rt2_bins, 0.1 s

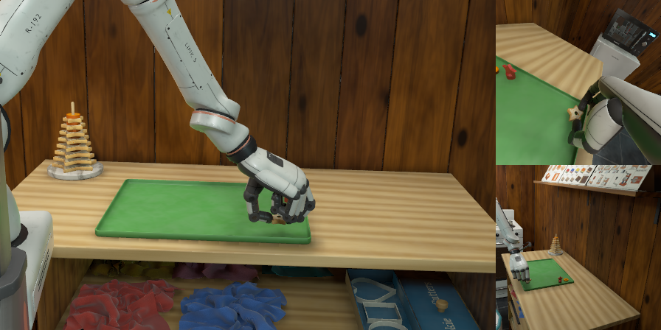R 346 -555 34, 17 -4 -98, -18 -98 1, 12, tips 24 43 154, 25 90 156, 9 63 93, -14 59 83, -31 58 75. Base. Camera -947 -254 573, 94 -17 -29, -17 -99 3

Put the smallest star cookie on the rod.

0 130 131 140 128 128 130 255 128 128 128 129 127 127 128 128 128 128 129 127 128 128 128 128 128 128
